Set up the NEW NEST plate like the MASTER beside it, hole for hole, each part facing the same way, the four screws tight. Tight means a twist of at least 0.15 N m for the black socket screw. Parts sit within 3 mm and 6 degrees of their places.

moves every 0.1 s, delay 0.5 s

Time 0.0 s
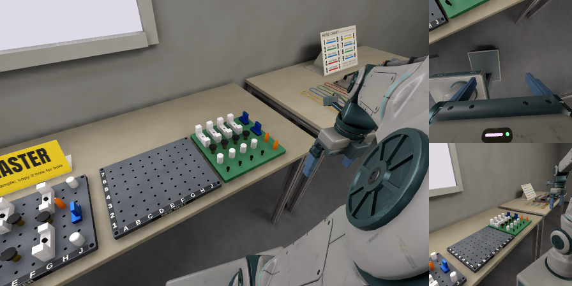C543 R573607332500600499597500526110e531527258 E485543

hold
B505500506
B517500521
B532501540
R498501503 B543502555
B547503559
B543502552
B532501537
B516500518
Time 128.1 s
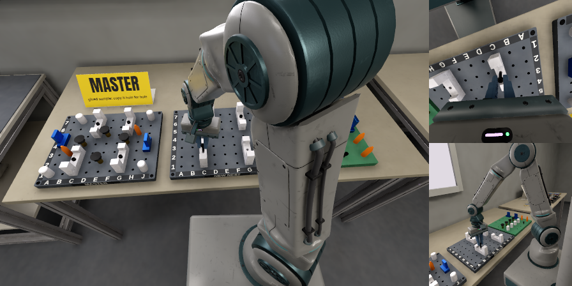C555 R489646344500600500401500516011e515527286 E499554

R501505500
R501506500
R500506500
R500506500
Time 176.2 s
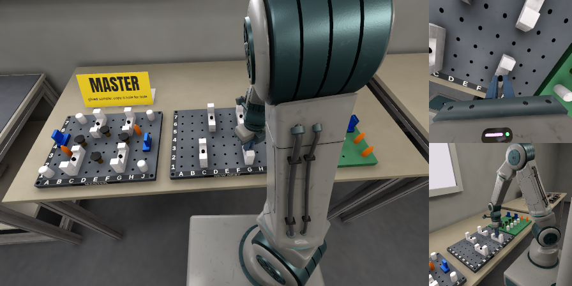C555 R529653347500600500590500544010e519527291 E499554

R501500502500554500500e475509501
R501500502500554500500
R501500502500554500500
R501500502500554500500e469514502
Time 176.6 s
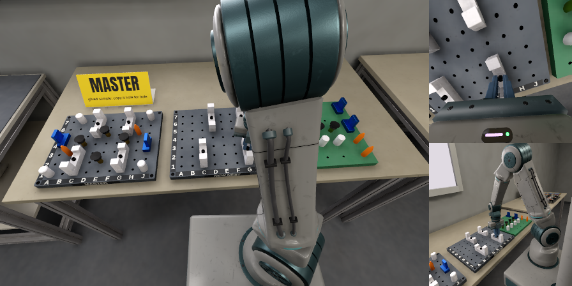C555 R529653347500600500595500468010e512529291 E499554

R501500501500554500500
R501500501500554499500
R501500501500553499500
R501500501500553500500e467523504
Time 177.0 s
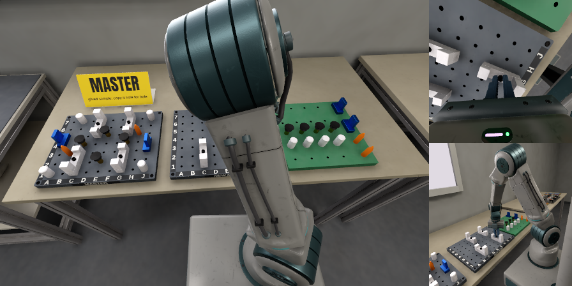C555 R529653347499600500545500411010e502532291 E499554

R501500501500553500500
R501500500500553500500
R501500500499553500500
R501500500499553500500
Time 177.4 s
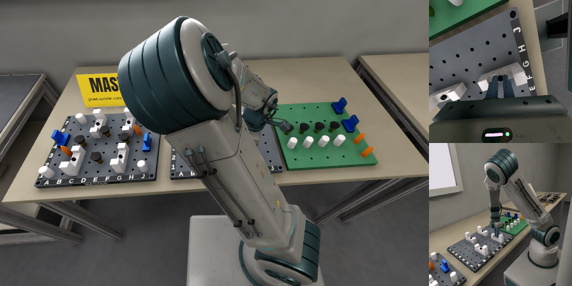C555 R529653347500600500461500408010e487540292 E499554

R501500500499552500500e475528506
R501500500500544500500
R500500500500534500500
R500500500500519500500
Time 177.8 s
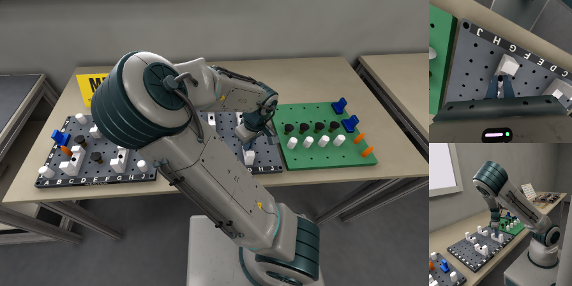C555 R529653347499600501412500453010e477548293 E499554

hold
R500500500500501500500
hold
hold
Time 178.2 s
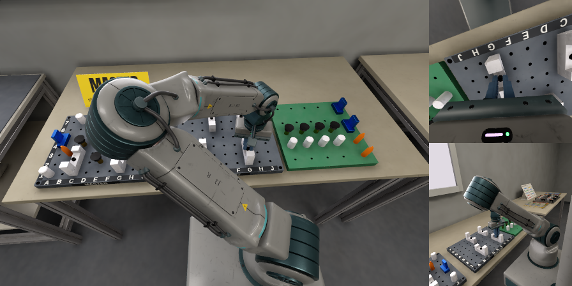C555 R529653347499600501403499526010e467560296 E499554

R500500500500496500514
R500500500500491500509
R500500500500479500500
R500500500500467500500
R501500500500457499500
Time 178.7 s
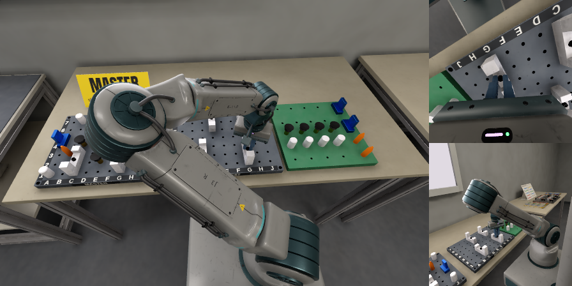C555 R529653347500600501405499532010e466561296 E499554

R501500500501451499500e519479495
R500499500501448500500
R500499500500447500500
R501499500500447500500
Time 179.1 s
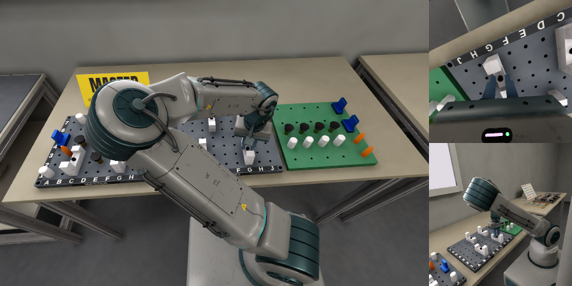C555 R529653347499600500401499517019e468558296 E499554

R500500500501448500500
R500500500501448500500
R500500500500448499500e527483497
R500500500500447499500
